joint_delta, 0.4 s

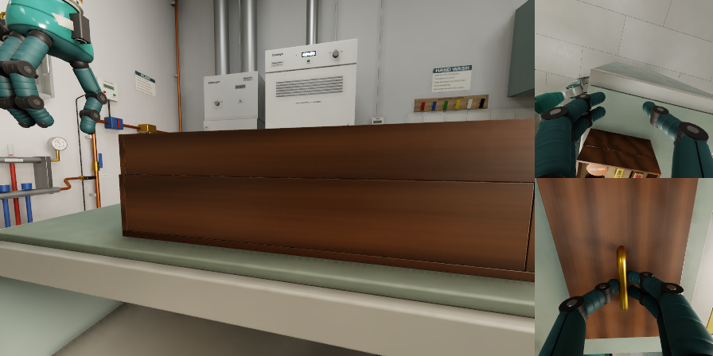R joints 120 124 -86 115 -74 91 -50, 369 -484 916, 0 0 -100, -38 -93 0, 7, tips 0 -14 145, 12 10 147, -12 10 147. L joints 121 74 -62 99 -74 107 45, 508 226 996, 0 0 -100, 98 -19 0, 51, tips 0 35 146, 12 -33 147, -12 -33 147. Torso joints 354. Base. Camera 182 -13 940, 99 -14 -9, -14 -99 0

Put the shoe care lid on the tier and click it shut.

R502500505499502506501493t500529484i500479489m500477489 L500501500501500500500501t500500500i500500500m500500500 B500500500
